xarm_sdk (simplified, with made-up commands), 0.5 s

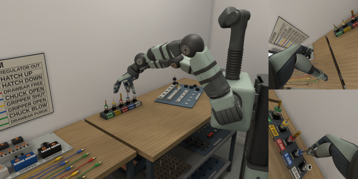R 718 -332 998, -1 0 -100, 98 -18 -1, 0, tips 13 31 106, 14 44 106, 6 37 57, -8 35 51. L 571 72 1155, 0 0 -100, -100 0 0, 81, tips 13 10 103, 18 -89 104, 3 -89 105, -11 -90 102. Base. Camera 144 1107 1579, 32 -88 -35, -94 -33 -3
right.set_servo_cartesian([717.9, -332.5, 998.2, -179.5, 0.4, 79.4])
right.set_gripper_position(0)
right.move_thumb(12.6, 30.8, 105.9)
right.move_index(14.3, 43.9, 105.7)
right.move_middle(5.7, 37.1, 57.4)
right.move_ring(-8.4, 34.8, 50.9)
left.set_servo_cartesian([570.5, 72.4, 1154.9, 179.8, 0.0, -90.0])
left.set_gripper_position(850)
left.move_thumb(12.6, 10.3, 103.3)
left.move_index(17.7, -89.0, 104.3)
left.move_middle(3.4, -89.5, 105.3)
left.move_ring(-10.6, -90.1, 102.1)
base.move(0.0, 0.0, 0.0)

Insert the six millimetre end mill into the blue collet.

right.set_servo_cartesian([719.2, -332.6, 995.9, -179.5, 0.3, 79.4])
right.set_gripper_position(4)
right.move_thumb(14.6, 39.5, 103.7)
right.move_index(14.8, 39.9, 104.1)
right.move_middle(5.7, 37.1, 57.3)
right.move_ring(-8.4, 34.8, 50.8)
left.set_servo_cartesian([570.6, 72.5, 1154.8, 179.9, 0.0, -90.0])
